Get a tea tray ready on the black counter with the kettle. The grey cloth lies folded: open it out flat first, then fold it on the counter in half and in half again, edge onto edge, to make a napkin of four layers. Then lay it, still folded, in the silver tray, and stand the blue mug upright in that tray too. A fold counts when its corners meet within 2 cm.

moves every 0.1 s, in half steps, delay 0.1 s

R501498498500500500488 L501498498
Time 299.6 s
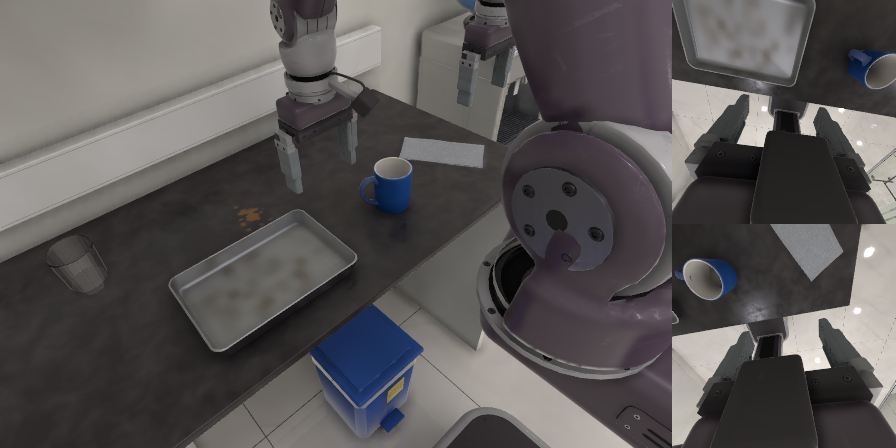C542 R563594439500600501577500564092e588484400 L489594384500600500577500564094e512484345

R512520518504490506500
R531556547510472517488
R544580569515460523500
R550588576518458524487
R551588576520456525500
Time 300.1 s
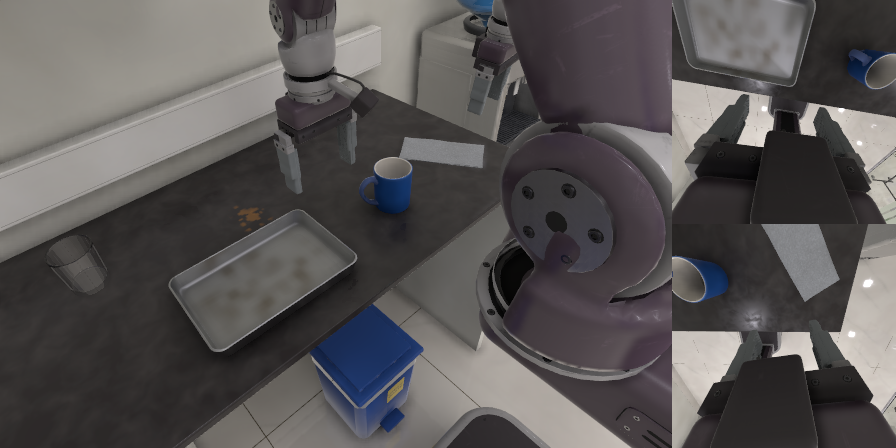C542 R570609452484599506558504581057e594495411 L489594384500600500577500564094e512484345

R550586574520458525489
R541588566517462522500
R528590554516470519490
R512588535513480511500
R498586516507492505500
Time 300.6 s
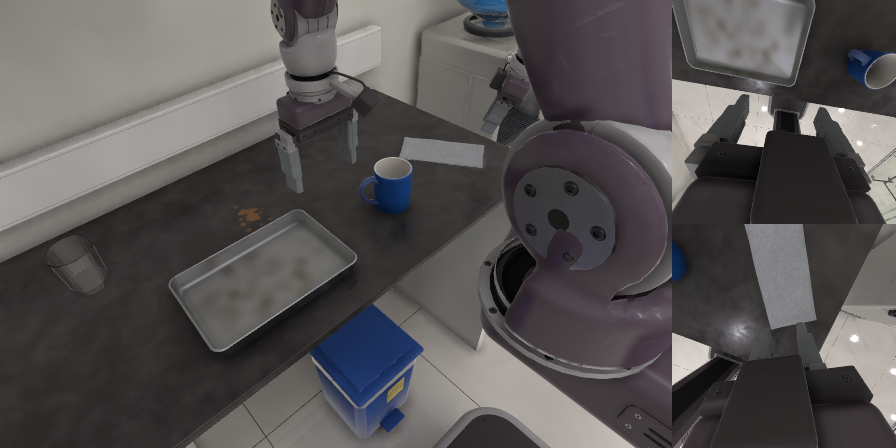C542 R579632468465593510531501595036e605522422 L490594384500600500577500564094e512483345

R491562505
R496528500
hold
hold
hold
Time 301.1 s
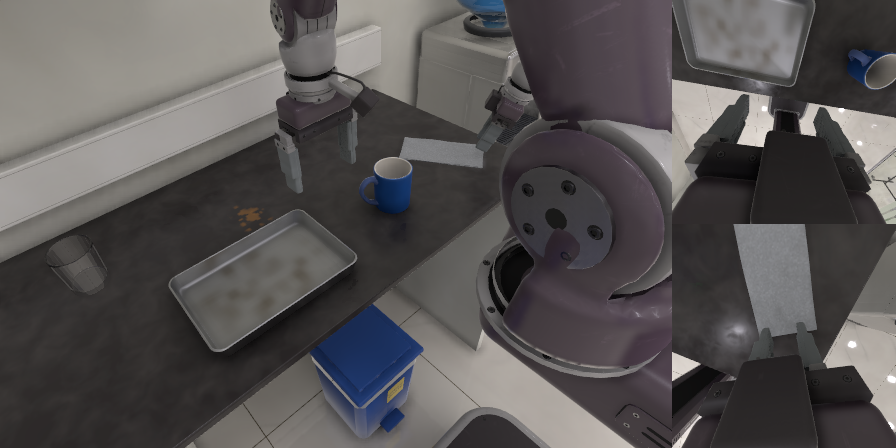C542 R578641469464593511530500595036e605530423 L489594384500600500577500564094e512483345

hold
R499498497
R498496495
hold
hold
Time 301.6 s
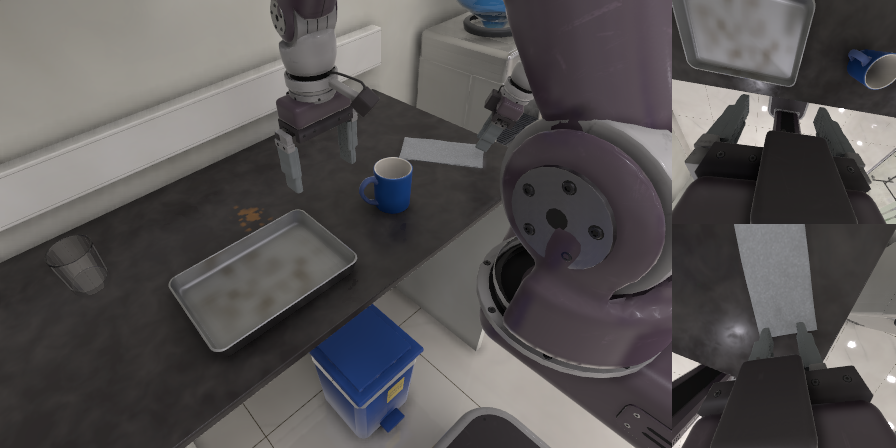C542 R578640469464593511530500595036e604530423 L489594384500600500577500564094e512484345

hold
R496500499499500497508
R476506507496498483500
R453512516491498468509
R437514522488498461500
R437514522488498461504
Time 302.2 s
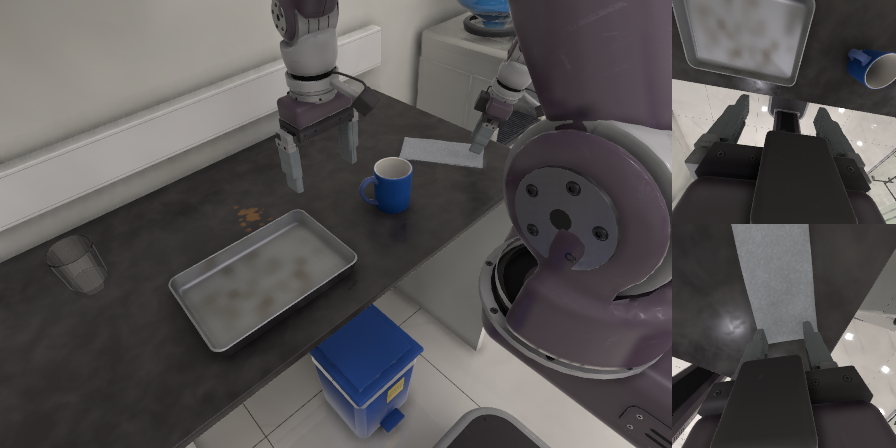C542 R570643471482598505529501596052e592531428 L489594384500600500577500564094e512484345

R452516518492498467500
R470518512494500476500
R486520503498500488500
R495520496501502496500
R499514480503512499500
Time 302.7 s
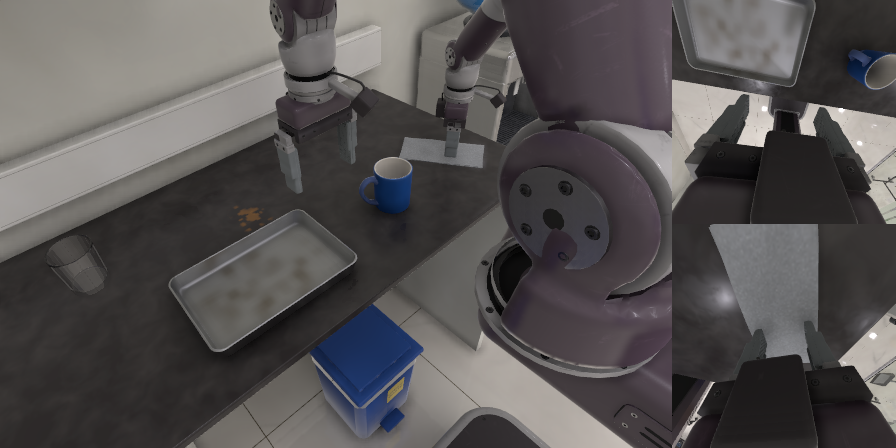C542 R562648474500600500529500596056e582542429 L489594384500600500577500564094e512483345

R498504461500524500500
R500498435500538500500
R498498418500550500500
R498498409500556500500
R498498413500556500500
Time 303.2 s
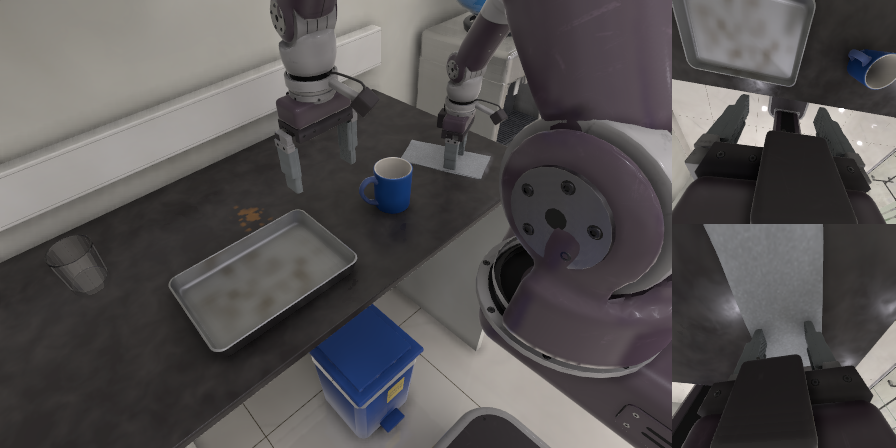C542 R561649460500600500556500583056e579533424 L489594384500600500577500564094e512483345

R499498426500546500500
R499498448498532499500
R500498472498518499500
hold
hold
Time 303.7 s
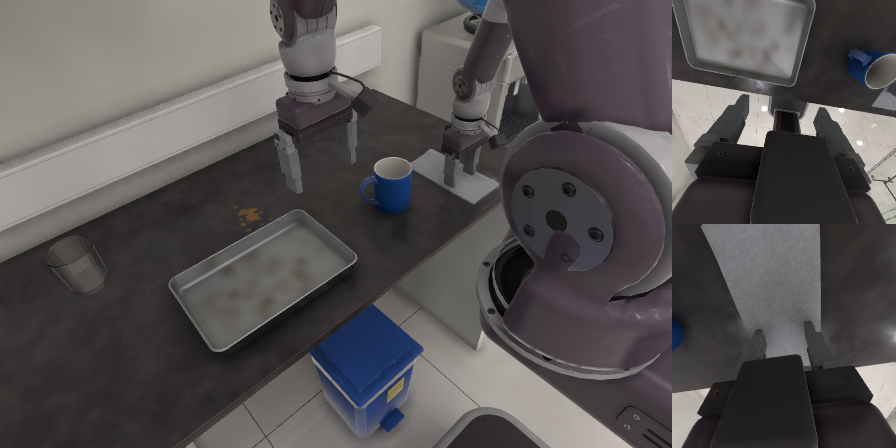C542 R561649447500600500579500561056e577529420 L489594384500600500577500564094e512484345

hold
hold
R500478496
R501458487500500500490
R504456457
R509468424500500500481
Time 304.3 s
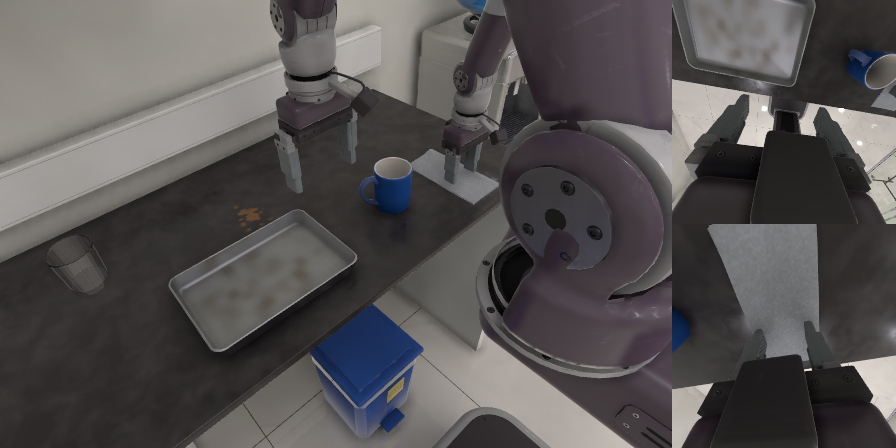C542 R561644445500600500579500561046e577522418 L489594384500600500577500564094e512483345

R512476406
R513480408
R509488439
hold
hold
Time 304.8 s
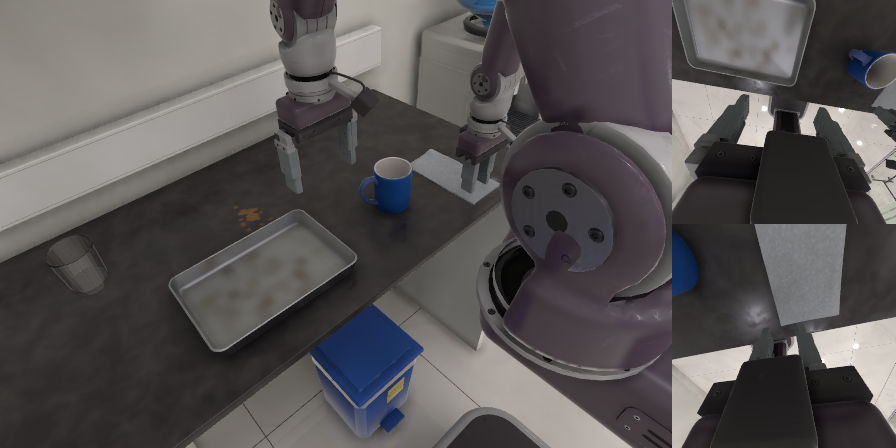C542 R564639426500600500579500561035e575515411 L489594384500600500577500564094e512484345

hold
hold
hold
R501498496
R501498496
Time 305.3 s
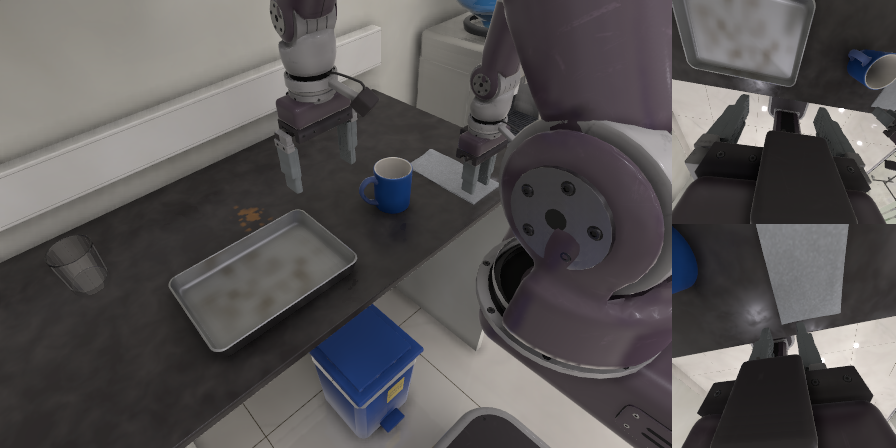C542 R564639426500600500579500561035e575515411 L489594384500600500577500564094e512483345

hold
hold
R502528501500496500500
R501554503500494500500
R501552503
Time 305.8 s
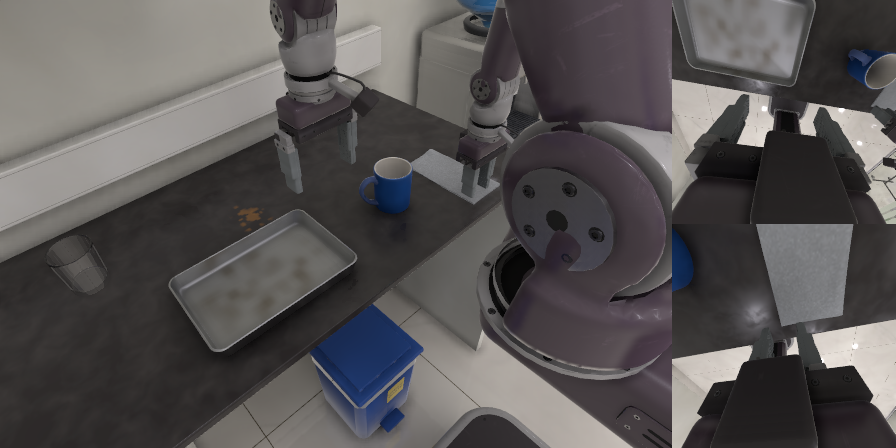C542 R564647427500600499577500563035e574521413 L489594384500600500577500564094e512484345

R500532500502498501500
R501514498
hold
hold
hold
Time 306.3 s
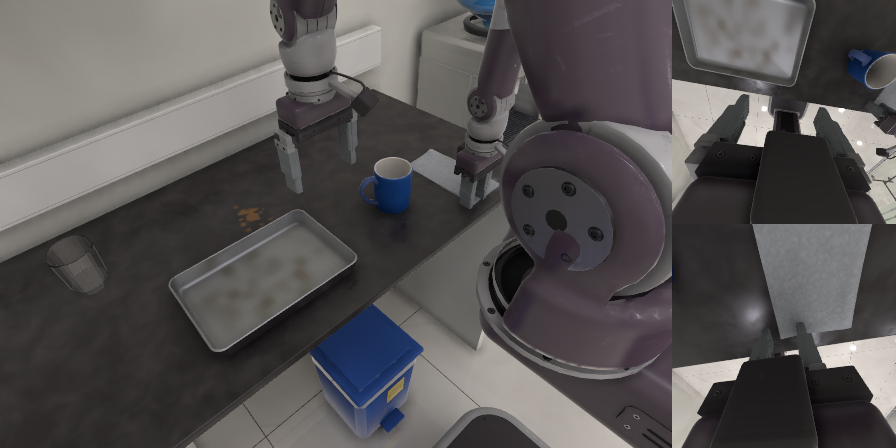C542 R564649427500600500577500564035e574525413 L489594384500600500577500564094e512483345

R504500501500500500492
R506500502500500500485
R507500503
R507500503500500500491
R509500506
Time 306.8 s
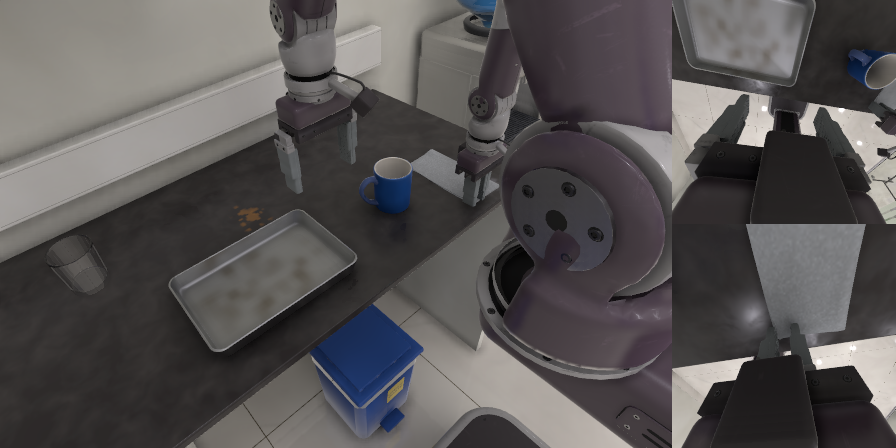C542 R565649428500600500577500564011e575525414 L489594384500600500577500564094e512484345

R509500506500500500497
R507500505
R507500503500500500495
R507500503
hold
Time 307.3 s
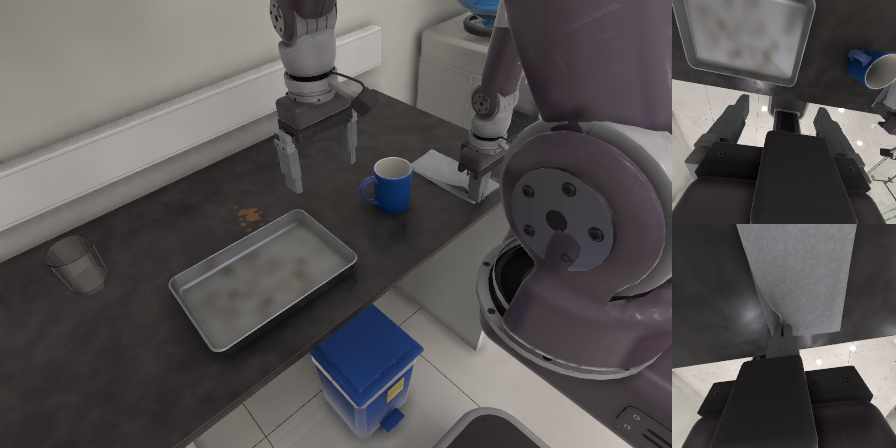C542 R566649429500600500577500564002e576525415 L489594384500600500577500564094e512484345

hold
R503500499
R506490502
R509478504
R509472504
R507472503
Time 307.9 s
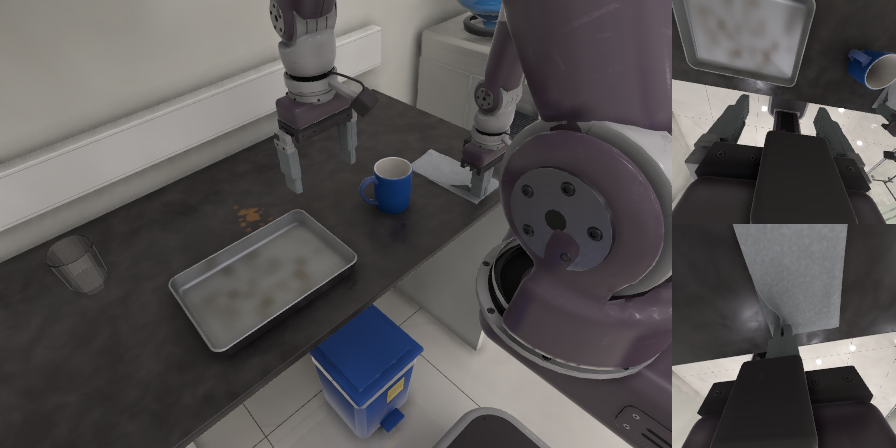C542 R568646430500600500577500564002e578521415 L489594384500600500577500564094e512484345

R504482501
hold
hold
hold
hold
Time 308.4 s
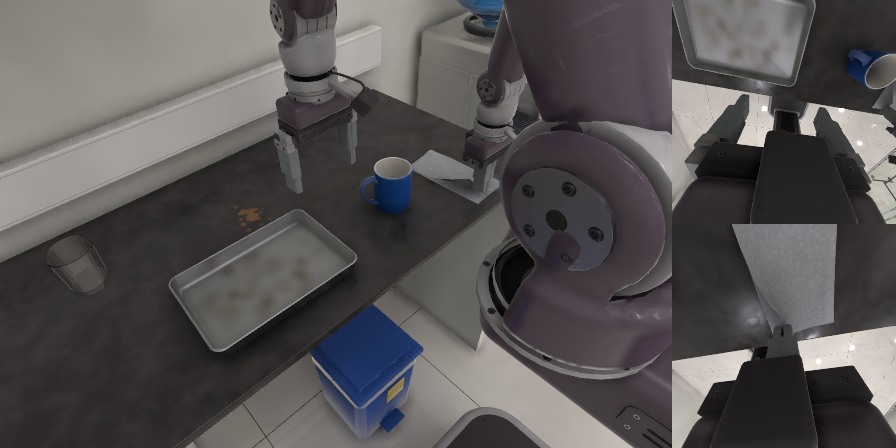C542 R568644431500600500577500564002e578520415 L489594384500600500577500564094e512484345

hold
R515486510
R530474523
R544474535
R552484538
R554502543500500500500
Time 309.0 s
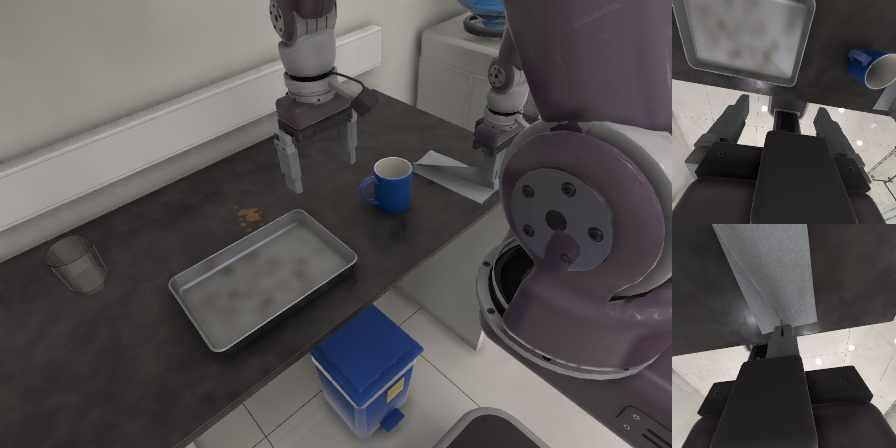C542 R576640437500600500577500564002e586516418 L489594384500600500577500564094e512483345

R554520543
R557526542
R556522544
R558516544
R556514544
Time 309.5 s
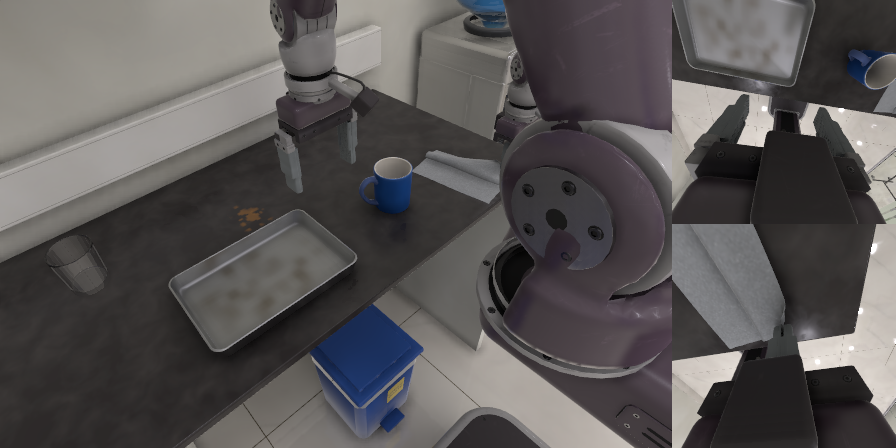C542 R592645451500600500577500564002e597523426 L489594384500600500577500564094e512483345

R546510536
R536508527501500498511
R523504518
R512500507500500500513
R509496506
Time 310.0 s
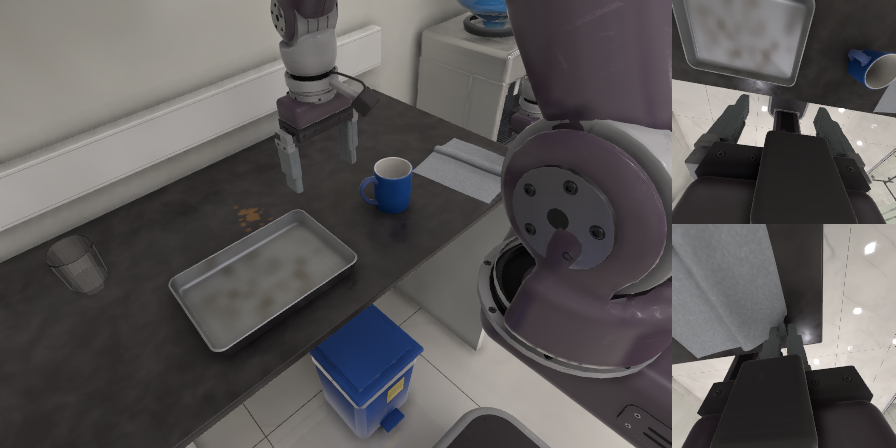C542 R599647456500600499577500564026e603526429 L489594384500600500577500564094e512484345

R509490506502500501504
R502468505
R490450504501500498504
R460454503
R428472502500500500503
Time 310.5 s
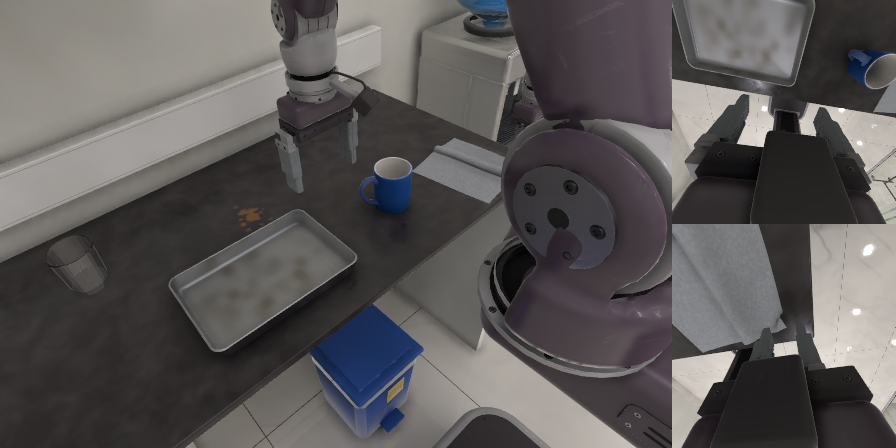C542 R597640458500600500577500564034e602520427 L490594384500600500577500564094e512484345

R412484504
R410488505500500500503
R411488503
R411488501499500502504
R411486501
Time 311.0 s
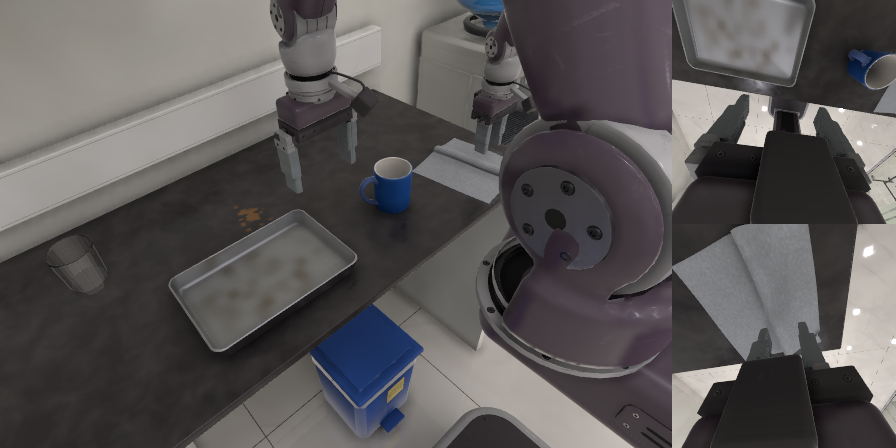C542 R574636459501600500577499564044e587520425 L489594384500600500577500564094e512483345

R418488502
R445492502
hold
hold
hold
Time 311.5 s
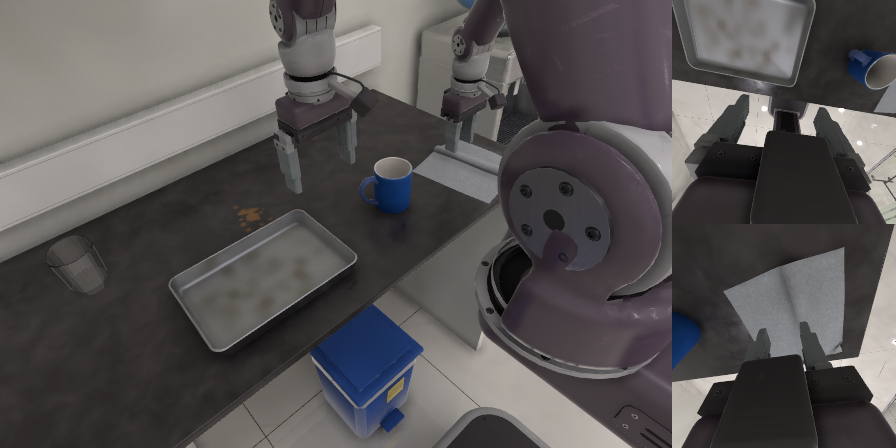C542 R562635460500600500577500564044e581521423 L489594384500600500577500564094e512483345

hold
hold
R518524503500492500500
R536548508500484500503
R543558506500482500500
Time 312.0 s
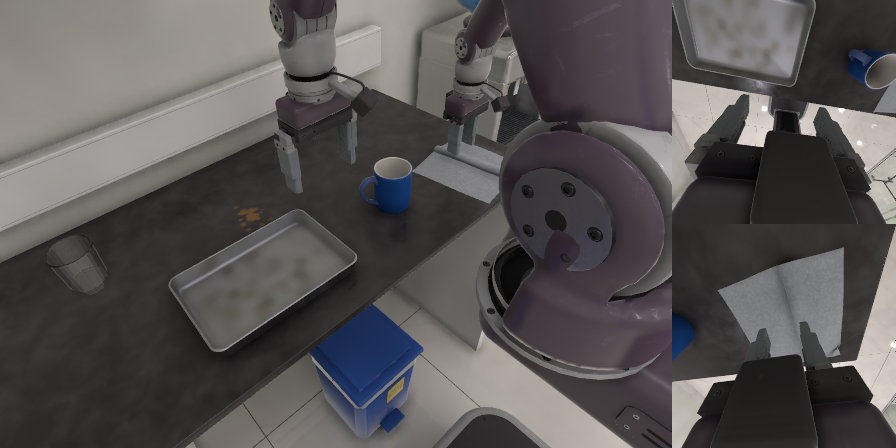C542 R565640461500600499573500568047e583526425 L489594384500600500577500564094e512483345

R536552506502486501500
R523540503502492501500
R509528499501496498508
R501514498
R500504496502500501509
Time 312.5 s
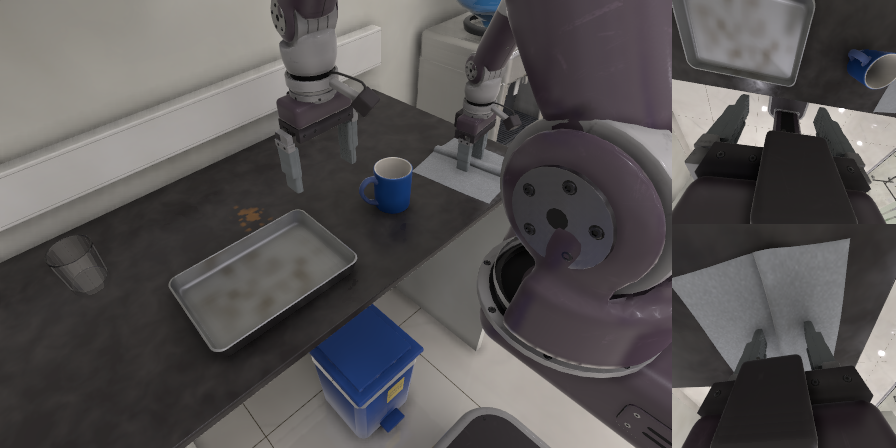C542 R570649462500600500568500573055e585534427 L489594384500600500577500564094e512483345

hold
R504502495500500500510
R505502493
R503500493
R503486493
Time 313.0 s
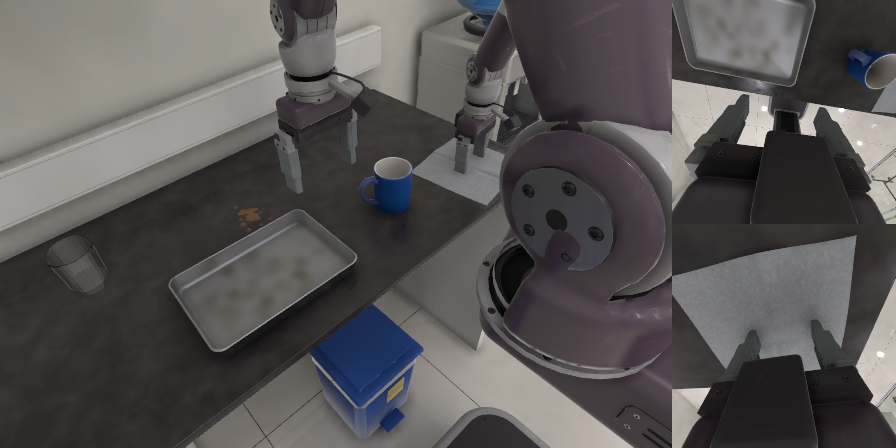C542 R571649462500600501568500573074e585533427 L489594384500600500577500564094e512484345

R509472495498502499490
R536466495500502500487
R571470489500500500482
R589472486
R593474488500500500487
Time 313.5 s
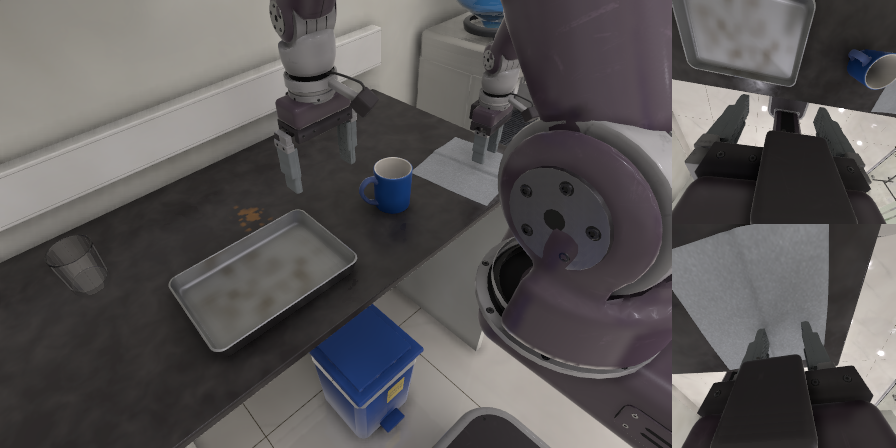C542 R585642460500600501569500573036e593525427 L489594384500600500577500564094e512483345

R591476489
R584476488
R555484492
hold
hold
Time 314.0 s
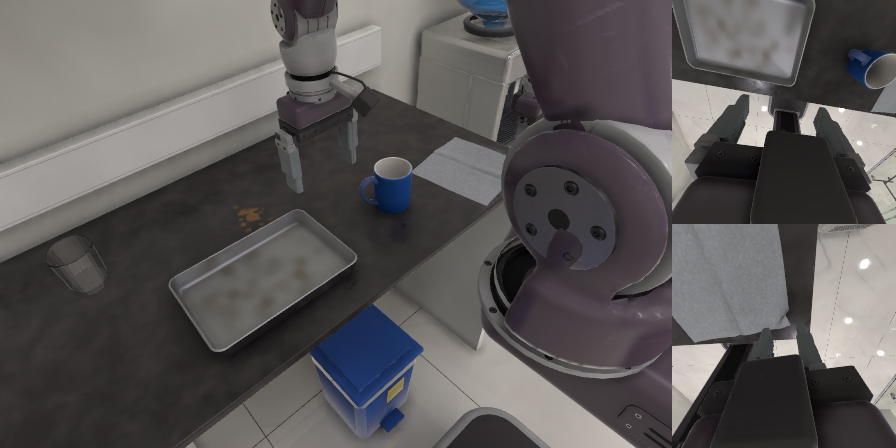C542 R600639459500600501569500573035e604519427 L490594384500600500577500564094e512484345

hold
hold
R501528496
R504556495
R504558495
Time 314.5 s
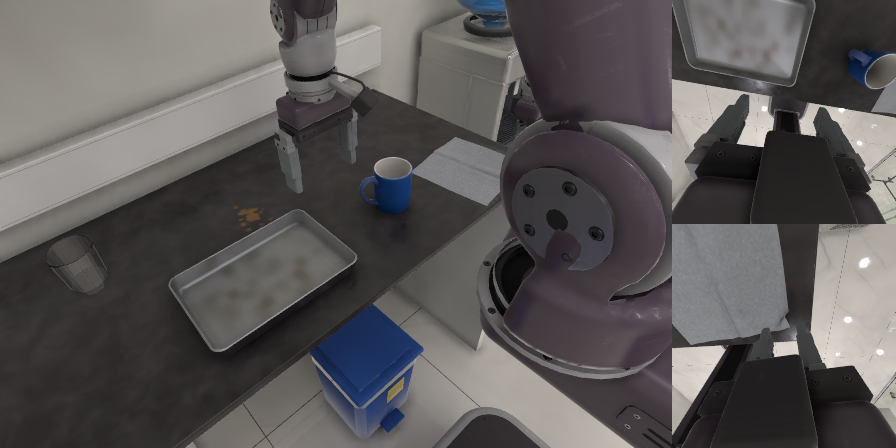C542 R600645458500600500569500573035e604525429 L489594384500600500577500564094e512484345

R501538498500500500493
R498518495
R495504491500500500493
R495502491
R495502491502500501491
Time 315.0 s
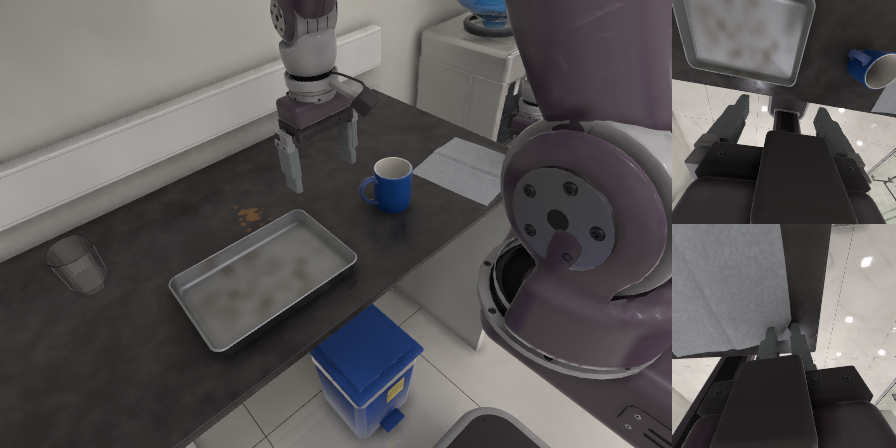C542 R599649458500600500569500573021e604529429 L489594384500600500577500564094e512484345

R495502491
R495502491500500500496
R494502489
R494502489500500500495
R496502490
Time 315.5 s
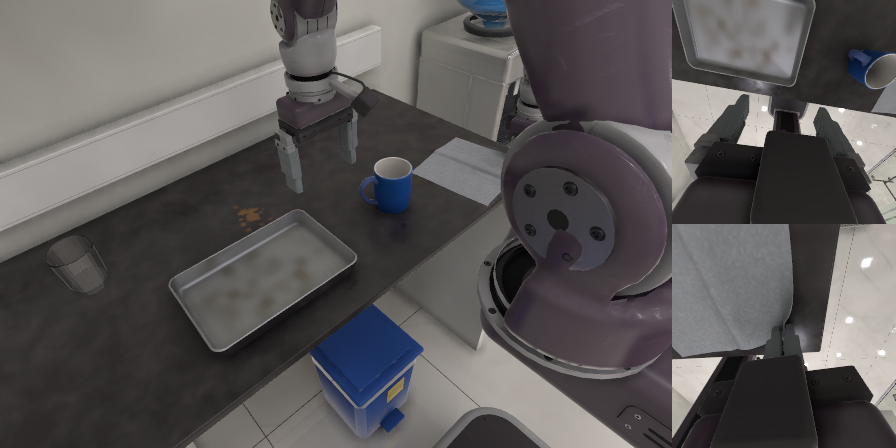C542 R598649456500600500569500573002e602528429 L489594384500600500577500564094e512484345

R497502492
hold
R498498495
R494480489
R488460482
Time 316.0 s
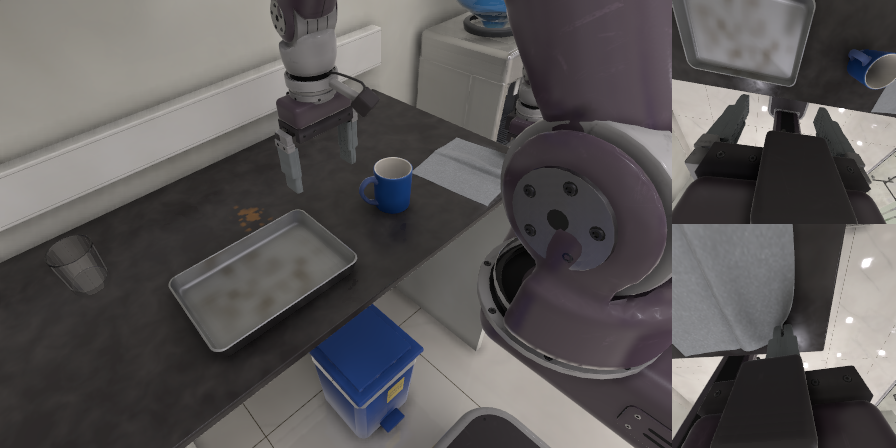C542 R597648455500600500569500573002e602527428 L489594384500600500577500564094e512484345

R477448471
R468450461
R459476451e466476471 Le499500502
R453504445498500499500
R451522444
